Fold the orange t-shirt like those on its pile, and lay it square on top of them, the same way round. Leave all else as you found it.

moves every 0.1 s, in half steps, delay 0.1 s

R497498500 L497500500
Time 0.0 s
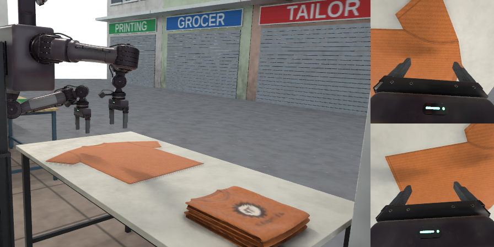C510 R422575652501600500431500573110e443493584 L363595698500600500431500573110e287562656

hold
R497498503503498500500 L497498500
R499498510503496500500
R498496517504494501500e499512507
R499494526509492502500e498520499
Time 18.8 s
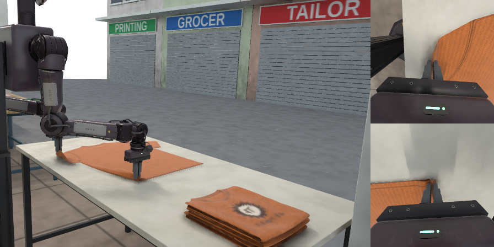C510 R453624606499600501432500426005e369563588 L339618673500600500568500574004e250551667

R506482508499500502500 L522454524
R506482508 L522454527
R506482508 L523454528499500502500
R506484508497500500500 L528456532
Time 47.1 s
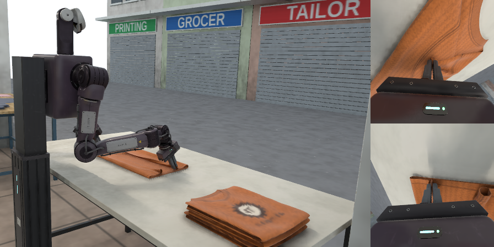C510 R494624650533588536440548436004e400590591 L383622721536587533501464593004e279552713

Le519468545
Le520472538
Le519476533
Le518478529
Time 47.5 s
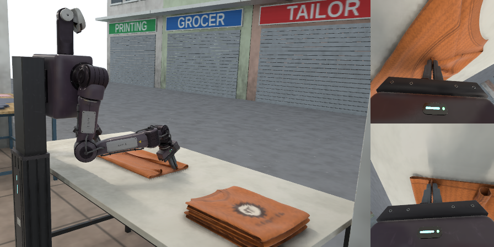C510 R494624650533588536440548436004e400590591 L383622721536587533501464593004e283545723

Le516480524
R500496500 L501494498500502503500
R500494500 L502486501502502504500
R502492501 L503482503502502507500e518520507
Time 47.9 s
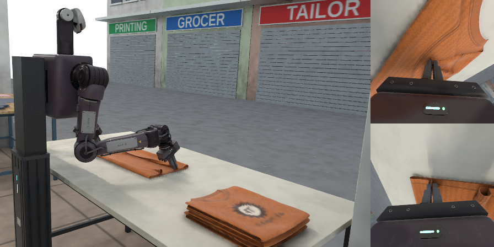C510 R494624651533588536440548436004e400590591 L384622722535588533502464593004e286541728

R502492501 L505478504502502507500e524530503
R503492503 L506478505503502508500
R503488503 L505476507503502508500
R503488503 L506476511503502508500
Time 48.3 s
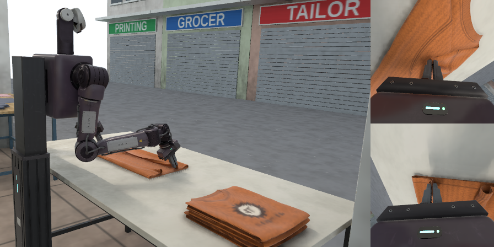C510 R494622651533588536440548436004e401590592 L385618723531589534505463593004e290547729

R503490503 L506478508503502508500e557526520
R506492502 L509480505505502507500e564488545
R506492502 L510482506505502507500e562456559
R503494500 L505486510502502507500e552438553
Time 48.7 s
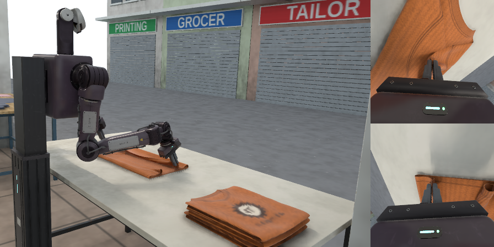C510 R495620652533588536440548436004e402590595 L386613724528589536509461592004e301551733

R500494500 L503486508500500506500e545440542
R500494500 L502486507502500504500e544442535
R503494503 L506484508503502505500e551436533
R505492504 L509478511503502508500e559434530
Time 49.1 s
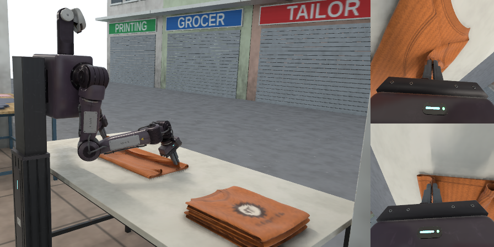C510 R496619653533588536440548436004e402590596 L388610727524590537511460591004e312537743

R505490504 L512476513505502510500e563432525
R506490505 L514474515505504510500e555432519
R508490507500500500500 L514470517505504512500e559428514
R508488507497500503500 L514468520505504515500e563428507
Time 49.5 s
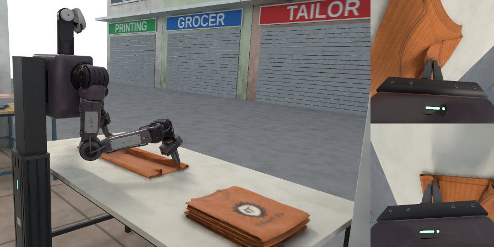C510 R497618654533588536440548436004e403590598 L390605730519590539516458589004e324523748

R508486507496500505500 L517466523507504517500e561432500
R508486509492500506500 L520466528507504517500e562434493
R508486512491500508500 L523466531508506518500e557438489
R511486512491500508500 L526464534508506518500e557440483
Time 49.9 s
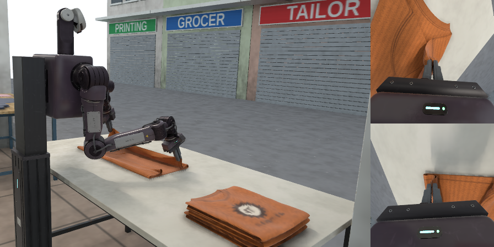C510 R498615656530589533439545435004e407590604 L393599734511590543523456587004e337507748

R512486513489500509500 L529464536508506518500e554446481
R514486515489498509500 L531466535510506519500e558448476
R514488515489500509500 L529472533509506521500e563450470
R512490513489500509500 L531476535509506521500e564456466
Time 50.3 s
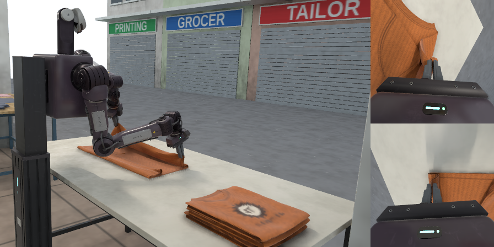C510 R502612660523594525436534431004e415588611 L401591744499587549534454582004e349495744

R512492513491500508500 L532482536508506518500e563468464
R514494515495500506500 L531488538508504515500e556476466
R515496513497500503500 L532492539507504514500e553482467
R517498514 L534494540506504511500e552490468
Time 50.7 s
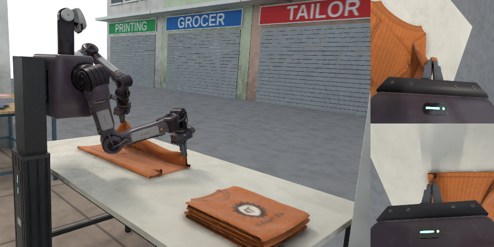C510 R505611663517597519434525429004e422585615 L408587752489583554544455578004e361486736

R515498516 L532496539505504510500e546502474
R512498516 L528496535506504511500
R509498514 L522498527506504511500
L511498515505500507500
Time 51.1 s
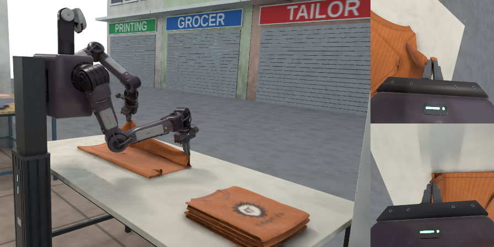C510 R508611666516597518434524429004e427584616 L415587760484580558549456575004e371486730

L497500500505494504500
R492498493 L483504486504490501500
R488502487 L477506475504488498500e516500488
R485504484 L468508467504486498500e517492480
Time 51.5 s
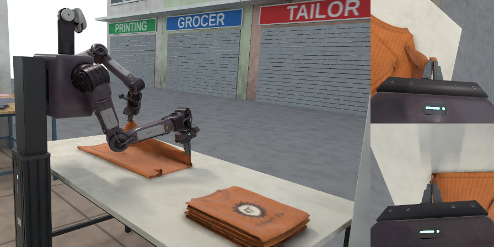C510 R510611668516597518434525429004e428584616 L417587762479577560550456574004e375488728

R483504483 L463510463504484498500e517490480
R483502483 L463514463503484497500e516494482
R483502486501500498500 L465516464501486498500e515500486
R485504484505500494500 L466518465500486500500e516504488
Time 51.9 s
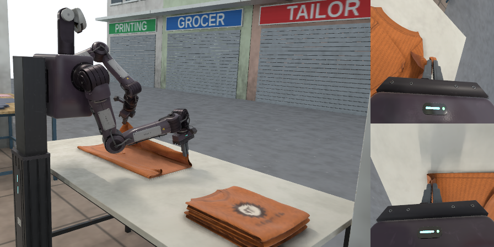C510 R506612664516597519434525429004e424585614 L409590754473575560540452578004e378485724

R486506483511500491500 L468520467500486500500e517504486
R486508483512500489500 L465522464500488500500e515510492
R485508484512500489500 L465524461500488500500e511514496
R485508484511500491500 L465526461500486500500e515512492
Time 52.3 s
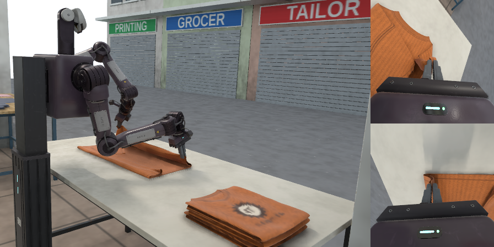C510 R504614661521595524436532430004e417588610 L403594748468575557532452581004e381486722

R486510485511500491500 L465528464500488500500e519512487
R488510487511500491500 L469528465500488500500e516514490
R488510487511500491500 L472526465499488502500
R488508487508500494500 L477526469500490500500
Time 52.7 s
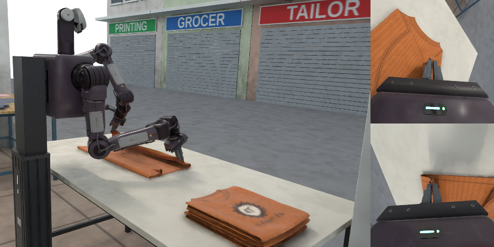C510 R500616657529590532439543434004e409590603 L395601739462575554523452584004e384488720

R489508488504500495500 L478526473500490500500
R489508491503500497500 L477526477500490500500
R489508491 L479526479498492499500
R489508491 L480526480498494499500
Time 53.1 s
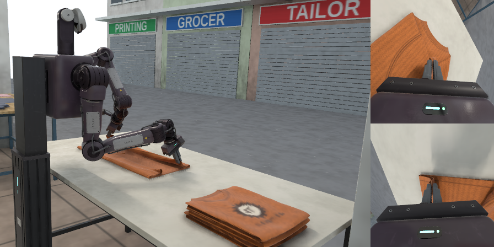C510 R498618655532588536441548436004e405590598 L390607733457575551517452586004e386493720

R491508492 L483526483500494500500
R492508491 L483526483500494500500
R492508491 L483524486500494500500
R491508492 L483524486500494500500
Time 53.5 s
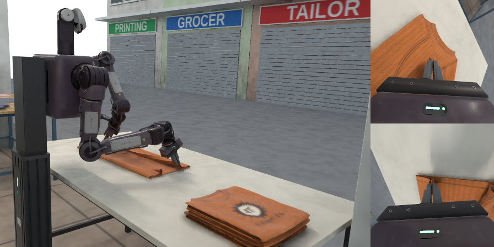C510 R496620653532588536440548436004e403590595 L387612729455575548513452587004e387499721

R491508492 L485522484500494500500
R492508493 L486520485500494500500
R491506495 L488520487500496500500
R493506496 L491520489500496500500e509516492
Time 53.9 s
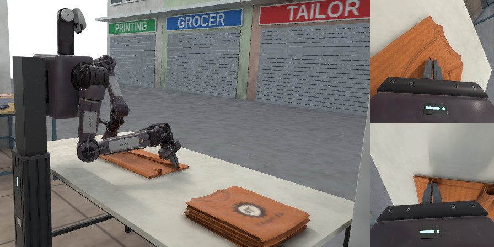C510 R495623652532588536440548436004e402590592 L383618726453575546509452587004e388504721

R495506496 L492518491500496500500
R495504496 L494510495
hold
hold
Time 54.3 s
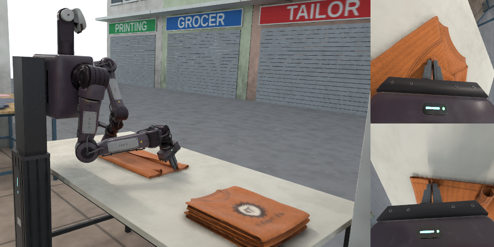C510 R494624651532588536440548436004e401590590 L382621724451575545507452587004e390507720

hold
hold
R500494500 L500488500498502499500
R500488500 L503476503497504500500
R499486502 L503468505497506503500
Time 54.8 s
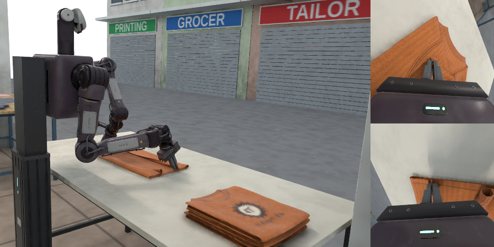C510 R494624651532588536440548436004e401590591 L382621724452575545507452588004e389506721

R499486504 L503466505497506503500
R502484504 L506466508497508503500
R503484503 L505466510497508503500
R503484505 L505464510497508503500
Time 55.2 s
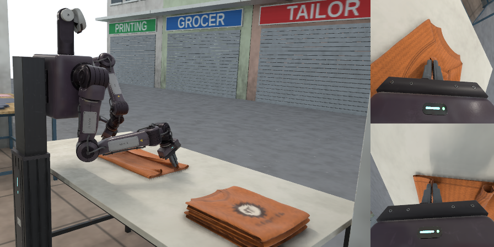C510 R494622652532588536441548436004e401590594 L383614725453575546512454588004e388500721

R505482507 L509462511497508503500
R503482505499500502500 L514460512496510505500e496466489
R503480508497500503500 L515458513496512505500e500456479
R506482508495500503500 L515458516496514505500e500452473
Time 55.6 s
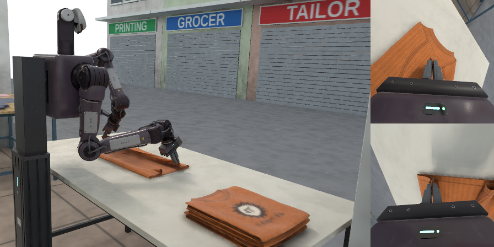C510 R496618653532588535440548435004e402590599 L386605728454575547520457588004e385492721

R509482508495500503500 L515458519495514506500e496458478
R511482509493500505500 L520458523495514506500
R511482512493500505500 L524460524495514506500
R512484513493500505500 L525462527495514506500
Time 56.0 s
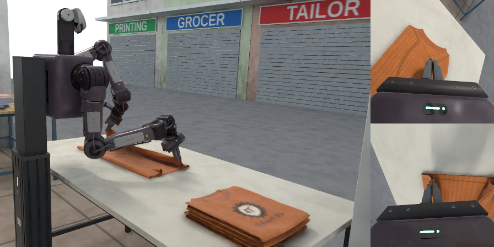C510 R498614655529590532439543434004e406589605 L390596732456575549532462587004e384483716

R511486512495500506500 L525464529496514505500
R512484513493500508500 L528464532496514505500
R511486515491500508500 L529464533495514506500
R512486516491500508500 L531468535495516506500
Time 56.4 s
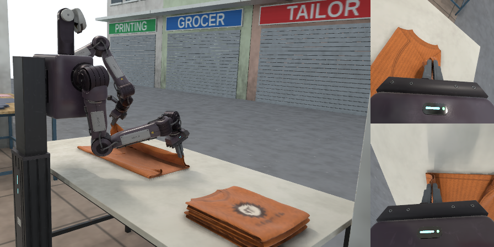C510 R501611658524593527437536432004e413588612 L397588739458575551542466584004e382478714

R514488515492500506500 L535472536495516506500
R512490513492500506500 L535478536495514506500
R511492515492500506500 L534484537496514505500e509510502
R512494516493500508500 L532492539497512503500e508520512
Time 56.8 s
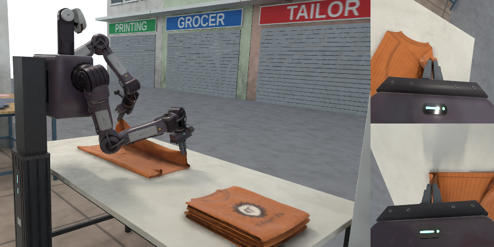C510 R504609662518596521435528429004e420586616 L405582747460575552553473580004e382476713

R512498513493500508500 L531498538497510503500e511528512
R512498513492500506500 L531500535497508503500e511530509
R511498515493500505500 L531500532497508503500e512530508
R511498512493500505500 L529500531499508502500e513528506
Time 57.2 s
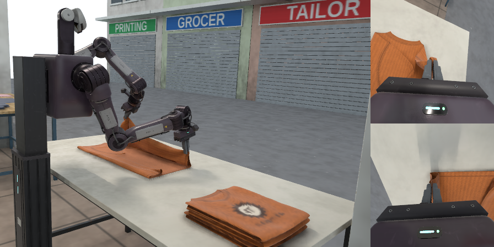C510 R507609665513598516434521428004e427583619 L412581754462576553560476577004e383480715

R509498511495500506500 L528498529499508502500e515528505
R508498512495500506500 L522498530499506502500e512528505
R508498509495500503500 L521498531499506502500e512528505
R506498508495500503500 L519500527499506502500e514528502
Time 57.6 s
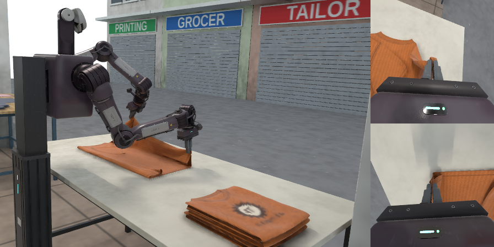C510 R510609668508599511433513427004e433580621 L420581762464576554565479573004e385485716

R506500508 L518500521499504502500e513528501
R503498505499500502500 L509500511
L502498501500502500500
hold
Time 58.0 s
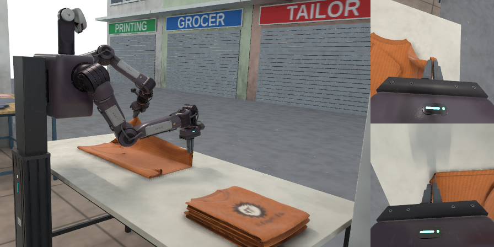C510 R512609670507599508433510427004e437578621 L424582767464576554567481572004e387490717

L496498499
hold
hold
hold
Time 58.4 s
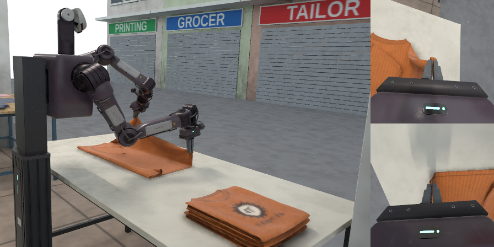C510 R512609670506599508433510427004e436578621 L424582767465576554568481571004e387489717

R497498500 L496500499
hold
hold
hold
L497498500
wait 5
R497498500 L497500500
R500500503 L503502508497508500500
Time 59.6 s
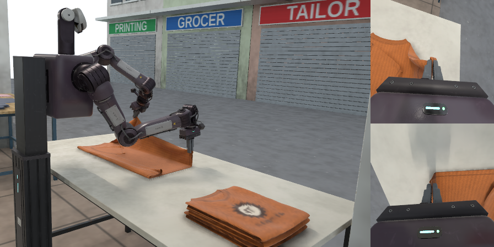C510 R512609670506599508433510427004e436578621 L424582767464576554568481571004e387489717

R503502505499500502500 L511506518496516502500
R506504508 L516510522495520503500
R508504509499500502500 L519512524495522503500
R509506511499500502500 L522516527495526503500
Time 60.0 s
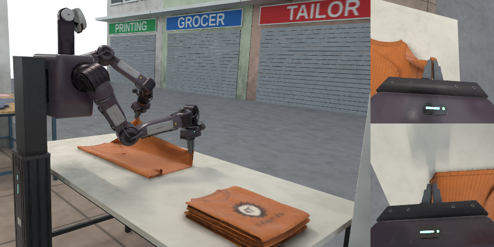C510 R513610671506600507432509427004e438577622 L426584770469577555575484565004e387490718

R508506512499500502500 L523520528492528503500
R508506512497500503500 L522524530492530503500
R508508509 L520526528492532503500
R508508509497500500500 L520528526492532503500e493530520
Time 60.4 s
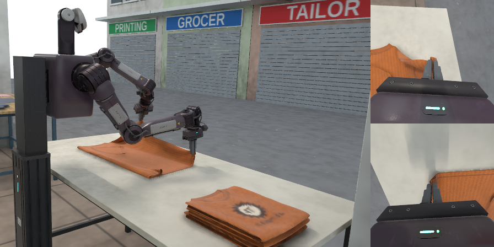C510 R516612674504600506432507427004e442575622 L432588776478580556587490549004e386494720

R508508509497500500500 L520528526493532505500e493536520
R508510509497500503500 L520532526493528505500e496544517
R506510508 L520534523495522503500e502548510
R503510508499500502500 L517536520496518502500e503552508
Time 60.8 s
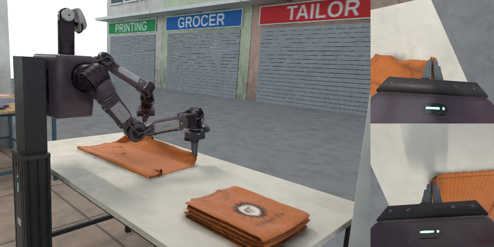C510 R518614676503600504432505427004e446572622 L437594782487582556595495530004e384500725

R505510507496500502500 L515536519496516502500e502550504
R505510507 L513534519496516502500e504548501
R503512505499500502500 L512536513496516502500e507552498
R502512504 L509534511497514500500e506548500
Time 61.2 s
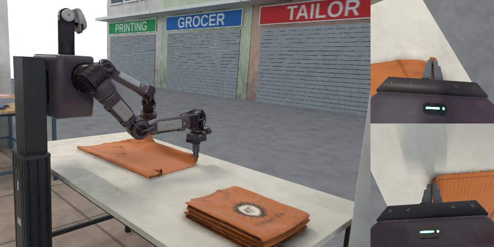C510 R520617678501600502432502427004e449570623 L441602787493584554599498517004e385510727

R500512503499500502500 L508532509497514500500e505544497
R500508503 L505528507497512500500e507542495
R500506503499500502500 L502524504497510500500e507538495
R499502502 L497512503
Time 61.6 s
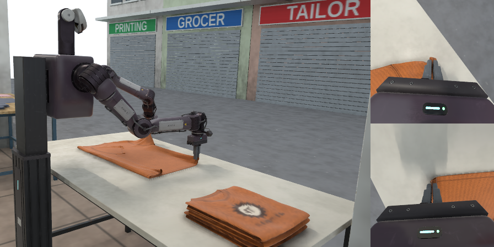C510 R521620679500600501432501427004e451568623 L444611790498585552600500505004e384518727

L496504499
hold
hold
hold
hold
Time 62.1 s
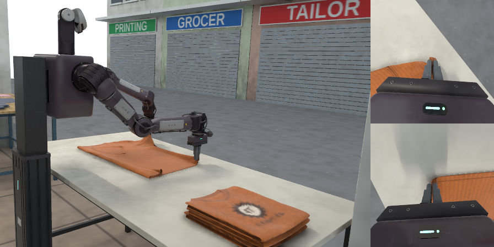C510 R521621680499600501432500427004e452568623 L445613790499586551600500502004e384519727

hold
L495496496
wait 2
L494498498
hold
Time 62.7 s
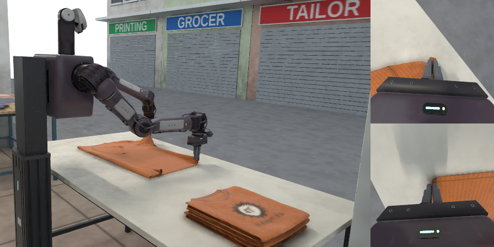C510 R521621680499600501432500427004e452568623 L445613790499586552600500502004e384519727

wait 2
R496496499
R495492496 L494486495500496500500
R494490495 L489476491503494500500e499498502
R492488493501500498500 L486468488503492500500e492496506
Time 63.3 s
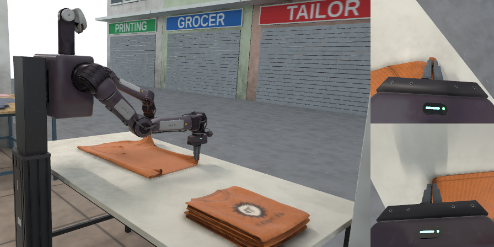C510 R521621680499600501432500427004e452568623 L444613790499586551600500503004e384519727

R492486493 L484468488501490498500e492500509
R492484493501500498500 L484464488501490498500
R491484495 L485464484501490498500
R490486494501498498500 L485464481504488498500
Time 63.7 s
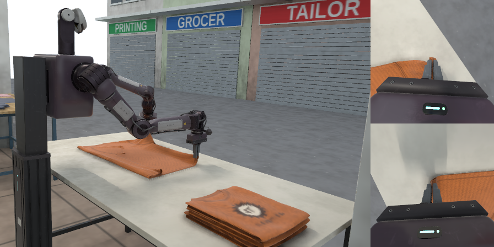C510 R520618678501600502432502427004e450570623 L442605788495585553599499510004e380515731

R491486492503498497500 L482464481504488498500
R492486491 L479466479503488500500
R491486489501500498500 L480466477504486498500
R489486491501500498500 L478470476504486498500e497480497
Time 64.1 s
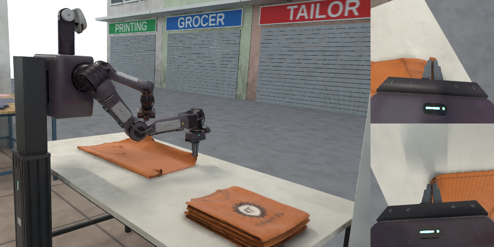C510 R518615677502600503433504426004e447572623 L439597784492584554598497519004e378510733

R488488489503500497500 L475470473504488498500e498478499
R486490488505500497500 L472472468503490500500e497480500
R485488484505500497500 L471474464504492498500e494474500
R483488486504500495500 L468474464506492500500e494470498
